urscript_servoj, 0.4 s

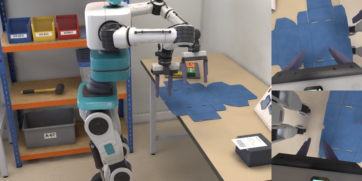R joints 95 20 -116 120 84 -66 2, 306 -58 70, -4 -1 -100, 99 13 -4, 53. L joints 94 27 -116 86 105 -53 -31, 509 83 74, 2 -26 -97, -99 -12 1, 109. Torso joints 388. Base. Camera 26 -1814 857, 7 92 -40, 100 -9 -2
servoj([1.6633, 0.3407, -2.0285, 2.0903, 1.4721, -1.1594, 0.0400]) # right
rq_move(150) # right
servoj([1.6388, 0.4780, -2.0232, 1.4961, 1.8249, -0.9317, -0.5429]) # left
rq_move(38) # left
set_torso([0.388])
set_base([0.000, 0.000, 0.0000])

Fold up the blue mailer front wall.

servoj([1.5709, 0.2234, -2.0509, 1.9978, 1.3985, -1.1305, 0.1028]) # right
rq_move(255) # right
servoj([1.5369, 0.3548, -2.0136, 1.3343, 1.8033, -0.8940, -0.5537]) # left
set_torso([0.390])
set_base([0.000, 0.000, 0.0002])
